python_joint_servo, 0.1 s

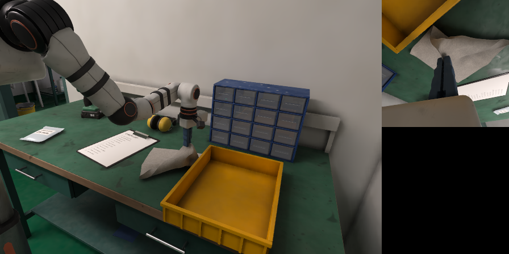R joints 23 20 74 19 -100 -80, 448 -347 921, -1 1 -100, -97 26 1, 2. Torso joints 914. Camera -260 -701 1329, 83 40 -39, 45 -89 4
arm.servo_j([0.410, 0.347, 1.300, 0.323, -1.737, -1.404])
arm.gripper.move(0.002)
torso.move(0.914)

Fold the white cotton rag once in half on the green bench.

arm.servo_j([0.525, 0.319, 1.102, 0.271, -1.645, -1.386])
arm.gripper.move(0.000)
